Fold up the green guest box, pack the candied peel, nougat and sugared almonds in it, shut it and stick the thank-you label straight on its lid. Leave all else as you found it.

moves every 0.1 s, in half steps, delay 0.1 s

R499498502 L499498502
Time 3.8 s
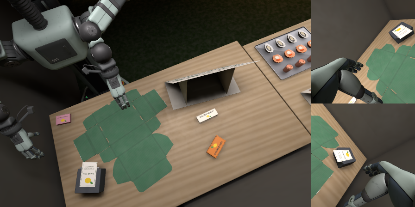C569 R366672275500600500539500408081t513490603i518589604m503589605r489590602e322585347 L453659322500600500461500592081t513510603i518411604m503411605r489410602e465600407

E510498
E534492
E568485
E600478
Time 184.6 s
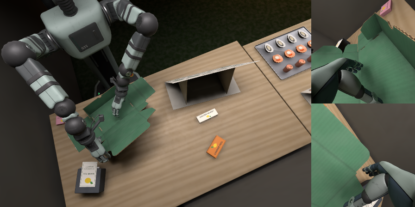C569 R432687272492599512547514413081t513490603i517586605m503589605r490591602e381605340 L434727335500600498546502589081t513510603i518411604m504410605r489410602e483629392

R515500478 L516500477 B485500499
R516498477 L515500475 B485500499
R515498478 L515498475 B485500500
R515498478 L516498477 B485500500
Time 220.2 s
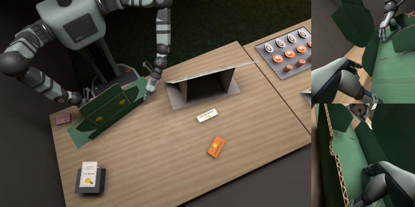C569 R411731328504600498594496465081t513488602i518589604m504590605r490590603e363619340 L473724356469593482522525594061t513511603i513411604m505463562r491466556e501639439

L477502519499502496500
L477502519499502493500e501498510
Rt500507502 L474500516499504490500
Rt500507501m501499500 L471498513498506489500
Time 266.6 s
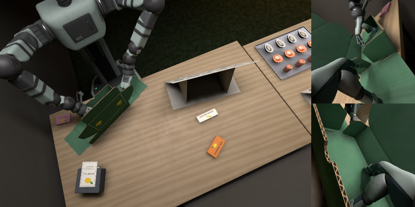C569 R404731324504600500596496471081t513488602i518589604m504590605r490591602e356620338 L443725361501599485531514594061t513510603i513411604m505463562r491466556e491630423

L484500477494504481500
L487502477495506483500
L491500478496506487500
L492498483496506490500i500495498
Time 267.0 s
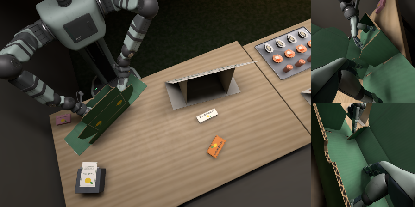C569 R404731324504600500596496471081t513488602i518589604m504590605r490591602e356620338 L440725356513597481536513592060t513510603i513413604m505463562r491466556e484629415

L496498490i500494497
L499500496
Li500494497
hold
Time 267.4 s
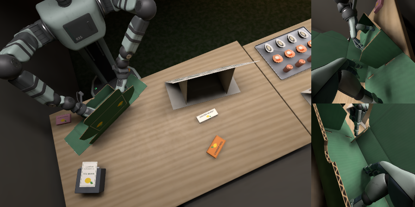C569 R404731324504600500596496471081t513488602i518589604m504590605r490591602e356620338 L440725354516596479538514592060t513510603i513412604m505463562r491466556e482628413

Li500494497
Li500494497
Li500494497
Li500494497
Rm499499501 Li500494497
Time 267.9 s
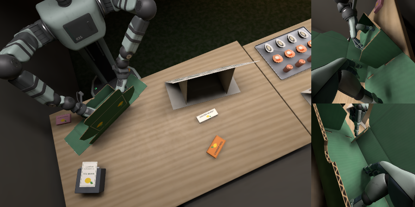C569 R404731324504600500596496471081t513488602i518589604m504590605r490591602e356620338 L440725354516596479538513592061t513510603i513411604m505463562r491466556e482628413

hold
Li501494497
Li501494497
Li501494497
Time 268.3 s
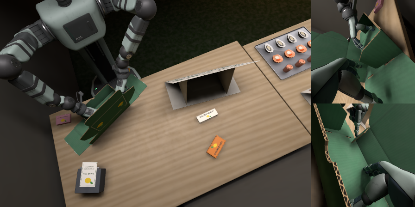C569 R404731324504600500596496471081t513489602i518589604m503590605r490591602e356620338 L439725354516597479538513592061t513510603i513410603m505463562r491466556e482628413

hold
Li500495497
Rm500499500 Li500495497
hold
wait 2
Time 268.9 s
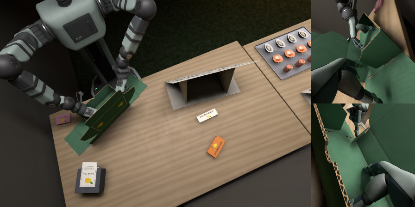C569 R404731324504600500596496471081t513489602i518589604m503590605r490591602e356620338 L440725354516597479538513592062t513510603i513409603m505463562r491466556e482628413

Li499496497
hold
L505498509501498504500
L512496522502496511500
L523496536502498520500i500497498
